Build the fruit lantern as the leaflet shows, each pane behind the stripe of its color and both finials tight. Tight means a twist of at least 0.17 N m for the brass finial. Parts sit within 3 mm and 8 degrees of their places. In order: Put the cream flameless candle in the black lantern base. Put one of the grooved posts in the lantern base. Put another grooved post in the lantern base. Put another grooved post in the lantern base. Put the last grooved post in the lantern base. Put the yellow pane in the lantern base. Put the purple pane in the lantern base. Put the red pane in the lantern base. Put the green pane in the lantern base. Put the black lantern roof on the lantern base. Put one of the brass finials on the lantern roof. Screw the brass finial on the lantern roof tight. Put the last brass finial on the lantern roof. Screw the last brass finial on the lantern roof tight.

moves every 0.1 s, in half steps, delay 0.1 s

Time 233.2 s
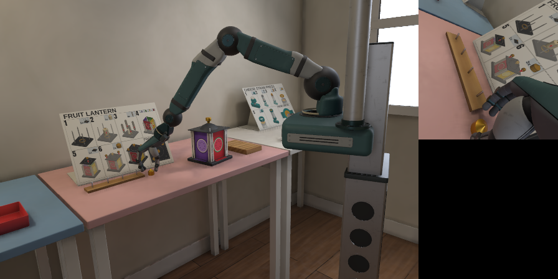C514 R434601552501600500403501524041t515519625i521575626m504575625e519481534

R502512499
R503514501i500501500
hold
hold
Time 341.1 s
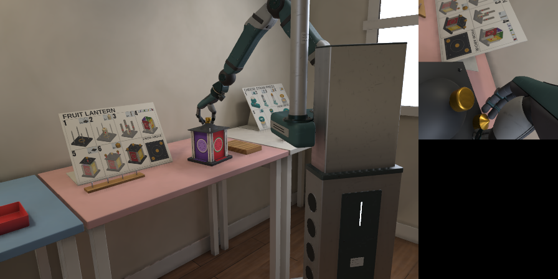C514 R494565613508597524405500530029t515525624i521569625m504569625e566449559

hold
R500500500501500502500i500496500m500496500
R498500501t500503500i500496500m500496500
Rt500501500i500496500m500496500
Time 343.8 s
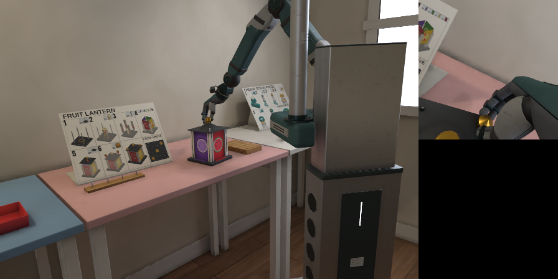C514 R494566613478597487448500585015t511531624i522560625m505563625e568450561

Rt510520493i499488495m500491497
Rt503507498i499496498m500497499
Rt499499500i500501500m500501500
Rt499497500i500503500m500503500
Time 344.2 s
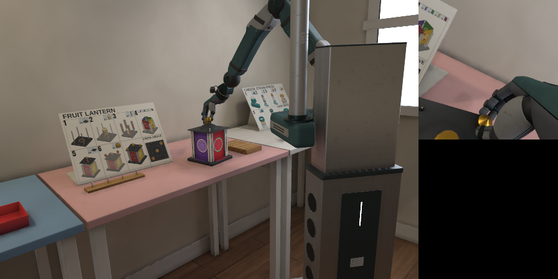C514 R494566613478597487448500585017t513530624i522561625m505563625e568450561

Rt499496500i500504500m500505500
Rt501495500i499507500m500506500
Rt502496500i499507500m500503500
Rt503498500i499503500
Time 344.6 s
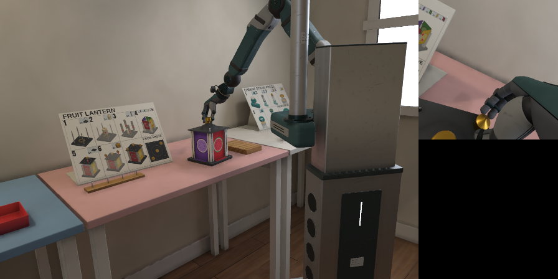C514 R494565614477597487449500586028t512525624i522567625m505569625e568449561

Rt502500500
Ri500499500
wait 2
R499498498505490493500
R496496497511476486500
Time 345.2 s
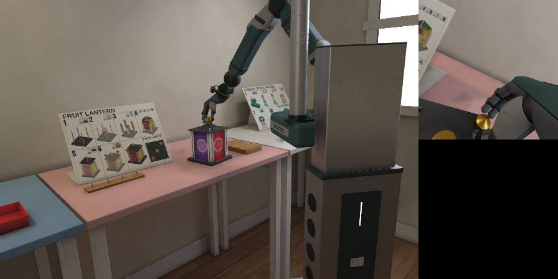C514 R494565614478597487448500585030t515524624i521569625m505569625e568449561

R494496497518462477500
R493498495523452475500
R495500494527448475500
R496500493530446475500
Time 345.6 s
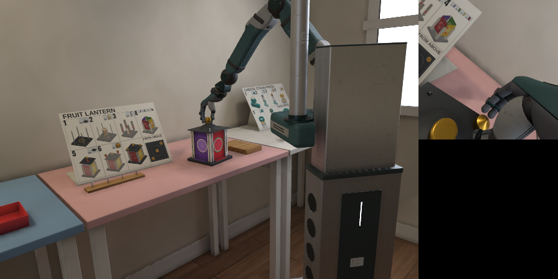C514 R494565613497600498425499566030t515524624i521569625m505569625e567450560

R496500493530450480500
R498500492528458485500
R499502494520470492500
R500502496513480495500
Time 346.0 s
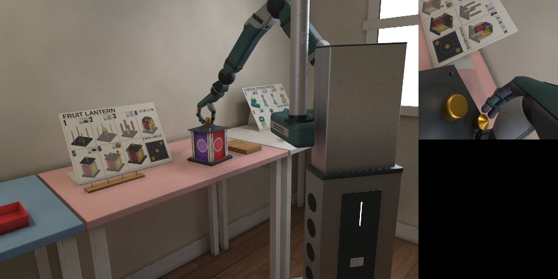C514 R494565613507598518408499539030t515524624i521569625m505569625e567449559

R499504498507490496500
R500502500
hold
hold
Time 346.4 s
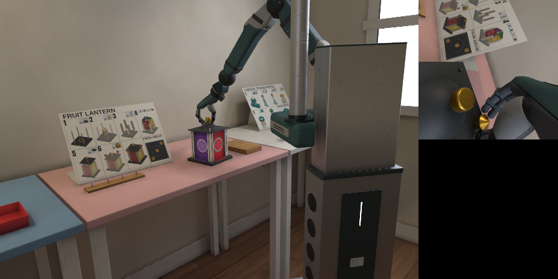C514 R494565613508597525405500530030t515524624i521569625m505569625e566450559

Rt500504500i500495500m499496500
R501498502
Rt500504500i500495500m500496500
Rt500503500i500495500m500496500
Rt500499500i500499500m500496500
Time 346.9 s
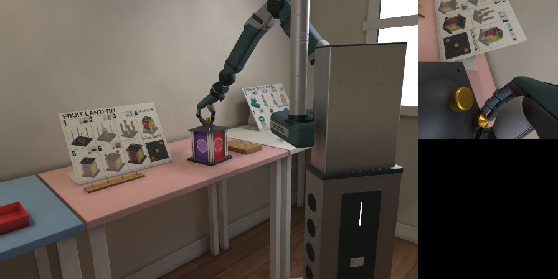C514 R494565613508597525405500531022t515528624i521564626m504565625e566450559

Rt500498500m500496500
Rm500495500
Rt500502500i500497499m501500500
R502500499498502501500t501507499i500494499m500499499
R502500499496506502500t501512498i500492498m500498499
R503500501493510504500t501515496i499489497m500495498
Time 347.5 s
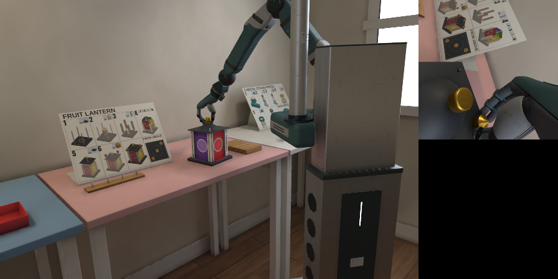C514 R494565613508597524405500531020t515528624i521563625m504562625e566450559

R501500502487518505500t502517495i499487496m500494498
R502500504481526507500t503518494i499487495m500493497
R503498505480530510500t504521493i499485495m501492497
R503498505480532510500t505523492i499484494
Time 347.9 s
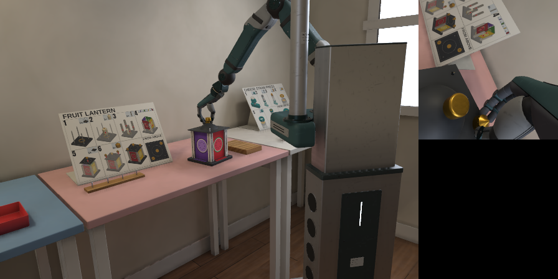C514 R494565613506599515410500543017t513530624i522561625m504562625e567450559

R504498507481532512500t506526490i498483493m501490496
R505498506482532514500
R505498506483532515500t508526490
R505498506483532515500
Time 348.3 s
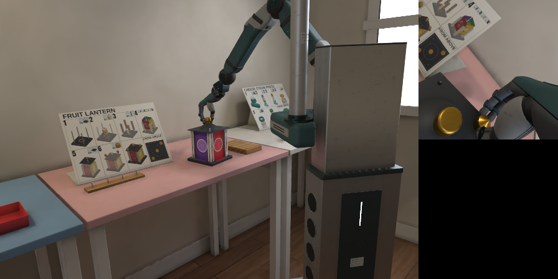C514 R494565613499600500422500563016t511530624i522561625m505562625e567450560

R507498505483532515500
R507498505484532517500t512525491
R507498505487530518500
R507498505489526517500t515524491m500489495
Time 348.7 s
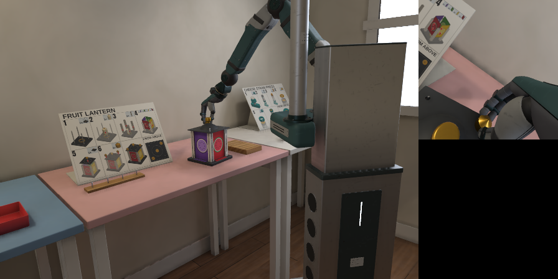C514 R494566613486599489439500579015t508532623i521560625m505563625e568450560

R506498503494516510500
R506498503497506504500t516525491
hold
Rt517525491i499483493
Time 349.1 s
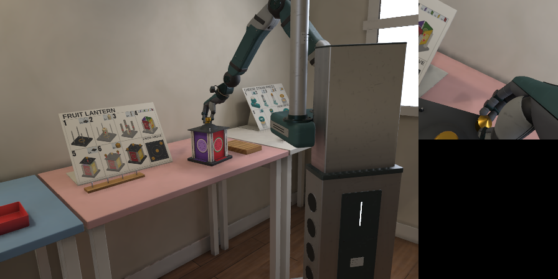C514 R494565613478597487448500586015t508531623i522561625m505562625e568449561

Rt512519494i499487495m500492497
Rt505507499i499495499m500497499
Rt499499500i499501500m500501500
R504498503t500497500i499503500m500503500
Rt500495500i499505500m500505500
Rt504495500i499506499m500506500
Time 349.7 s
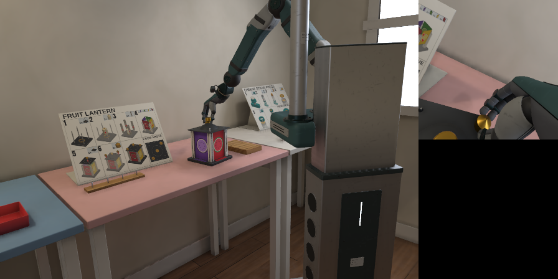C514 R494565614477596487449500586021t508529623i522564626m504565625e568449561

Rt506496501i500505499m500503500
Ri500502500
Rt504500500
Rt502501500
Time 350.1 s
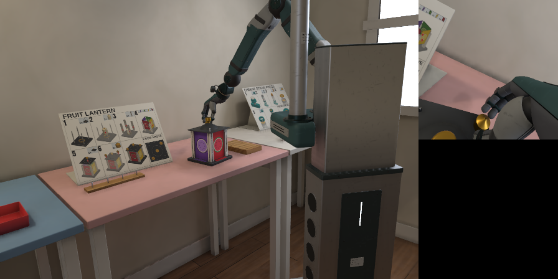C514 R494565614477596487449500586030t514524624i521569625m504569625e568449561

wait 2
R500474500
R501448502
R506424508502500499500
R512418523504500498500
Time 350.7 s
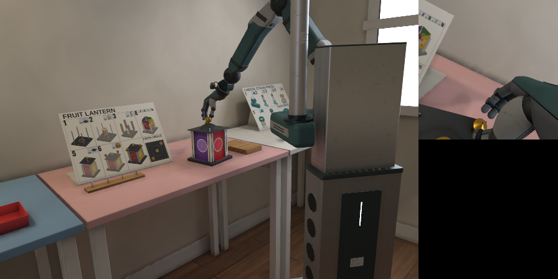C514 R494560614477596487449500586029t515525624i521569625m504569625e571447558

R526444550510500497500
R540478574515500494500
R549496585517500493500
R554502587516500492500
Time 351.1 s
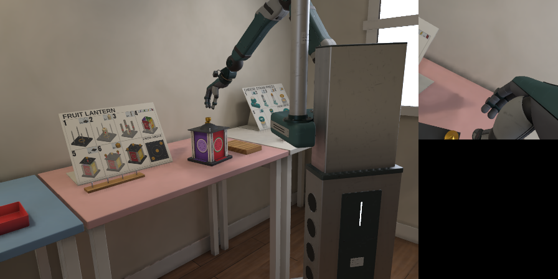C514 R499548624479598493449495586029t515525624i521569625m504569625e577444557

R559502584518500491500
R563502582518500491500
R568502580518500491500
R568500575518500491500
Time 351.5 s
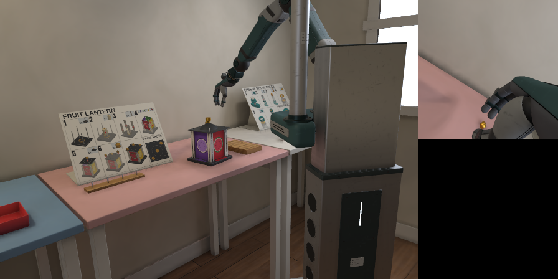C514 R513549644486599507448487584029t515525624i521569625m504569625e580446564

R559502562513500491500
R544502545510502493500
R526502525
hold
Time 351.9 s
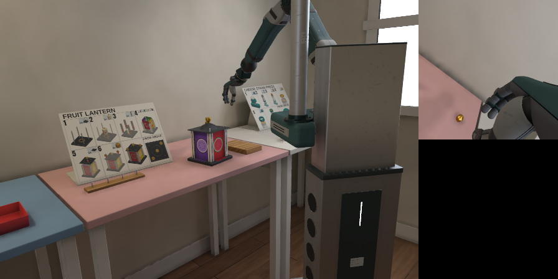C514 R523549655491599515447483583029t515525624i521569625m504569625e582447567

hold
hold
R489510517t501494500i500506500m500506500
R476520537
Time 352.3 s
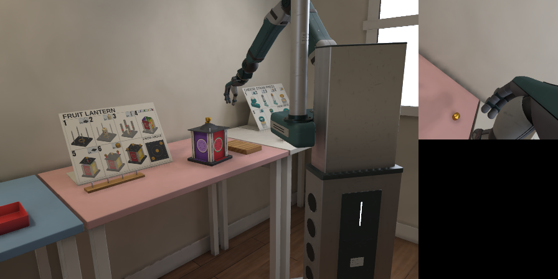C514 R524549656492598516447482583029t515525624i521569625m504569625e582447568

R463532555m500504500
R455538566i500501500
R453542570499502503500
R454544571
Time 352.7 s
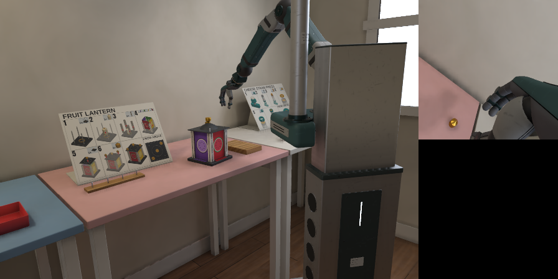C514 R517555667492599515447483583040t515520624i521574626m504574625e577455577

R455544570
R459548569
R469562552
R479580533
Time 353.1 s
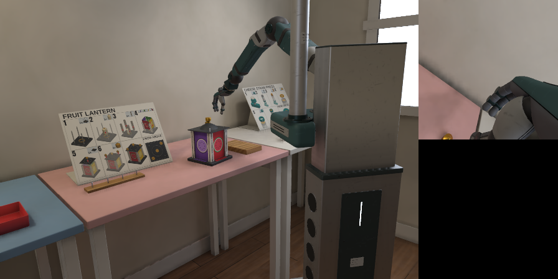C514 R508565681492599514448484584040t515519624i521574626m504574625e569470589

R490590516
R497594506
R501596502
R502594499
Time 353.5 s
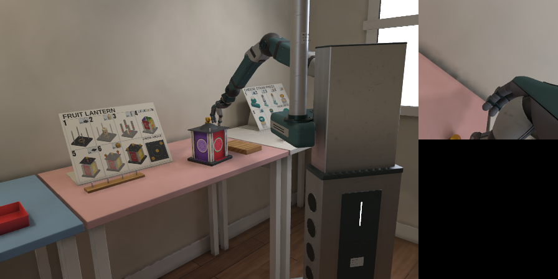C514 R505583686491599514448483584040t515519624i521574626m504574625e565485596

R500576500
R499554498
R499532498
R502518499
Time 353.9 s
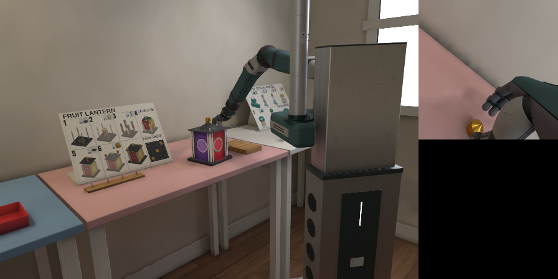C514 R505600686491599515448483584040t515519624i521574626m504574625e563496599

R500508500
R500506500
hold
hold
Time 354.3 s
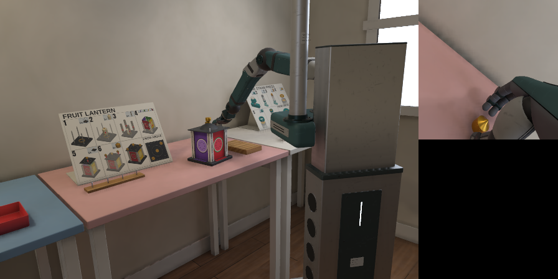C514 R505602686491598515448483584040t515519624i521574626m504574625e562498600

hold
Rt500505500i500495500m500495500
hold
Ri500494500
Rt500503500i500494500m500495500
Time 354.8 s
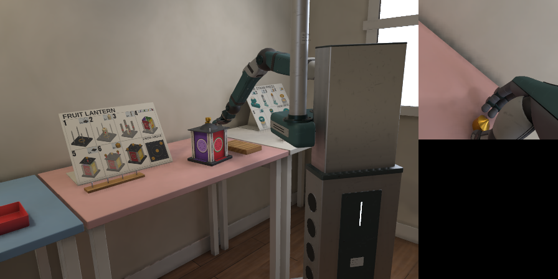C514 R505603686491598515448483584031t516523624i521570626m504570625e562498600

Rt499503500i500494500
Ri500494500m500495500
Rt500503500i500494500m500495500
Rt500504500i500494500m500495500
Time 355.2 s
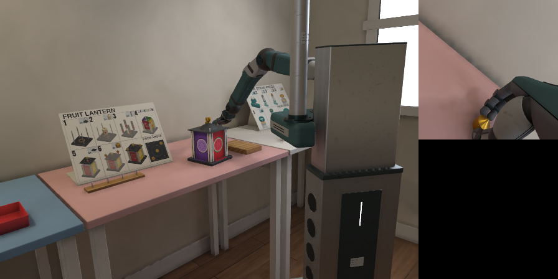C514 R505603686491598515448483584022t515526624i521562626m504564625e562498600

Rt500499500i500499499m500495500
Ri500500499m500495500
Rt500504499i500495498m500500499
Rt501510498i499493498m500500499
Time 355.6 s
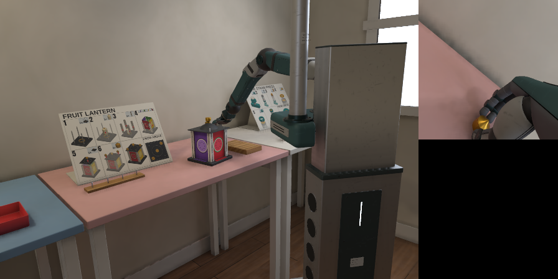C514 R505602686491598515448483584021t515525624i521561625m504560626e562498600

Rt501508499i500494499m500501499
hold
Ri500495499m500499500
hold
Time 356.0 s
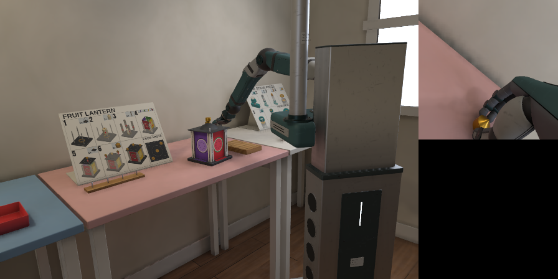C514 R505602686491598515448483584019t515527624i522560626m504562625e562498600

R502498499
R502496499
R500490500
R500470500
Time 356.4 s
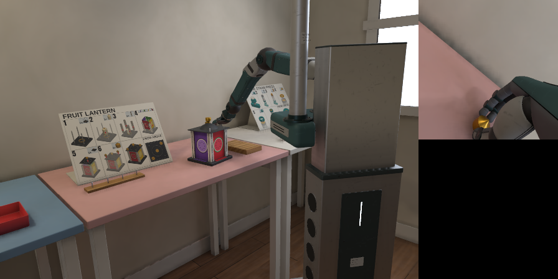C514 R505602686491598515448483584019t515526624i522560626m504561625e563497599

R502440499
R502412499
R500400500t501507498
R500396500t501508498i499494498
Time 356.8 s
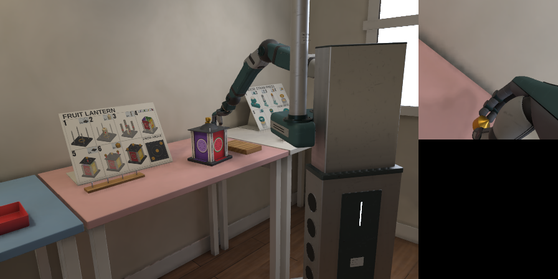C514 R505588686491598515448482584019t515526624i522560626m504561625e564489597

R500396500
R501394502i499493498
R500394500m500498499
R495398491
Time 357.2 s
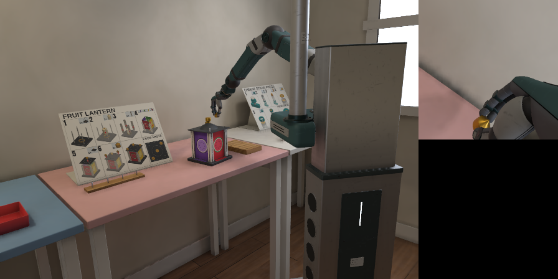C514 R505566686491598515448482584019t515527624i521560626m504561625e567476592

R489410474500498500500
R479434450500494500500
R469466424500490500500
R464490408499486498500
